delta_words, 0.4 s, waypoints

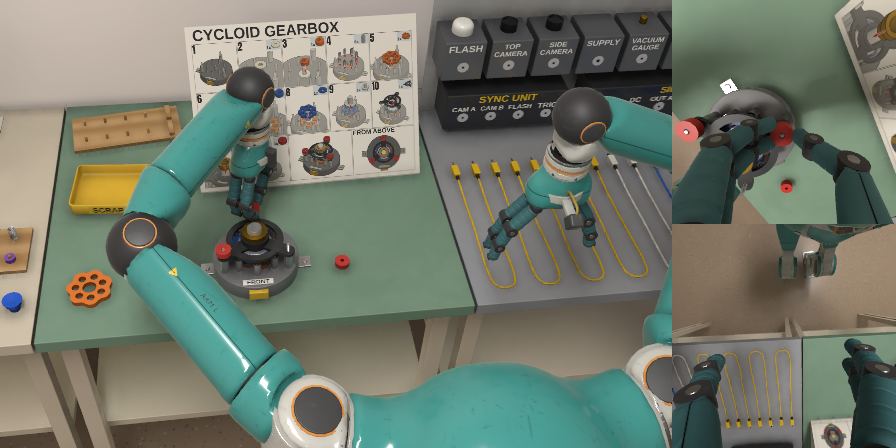R 332 875 815, 0 100 0, -99 0 -13, 126, tips 0 -75 146, 12 74 147, -12 74 147. L -105 993 996, -2 100 -3, 40 4 91, 16, tips 0 17 145, 12 -16 146, -12 -16 146. Base. Camera 1081, 3 72 69, 100 -4 0

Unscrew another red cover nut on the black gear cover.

R right 0 L left 2 up 1 ccw 54 close 15t500484493i500510496m500511496
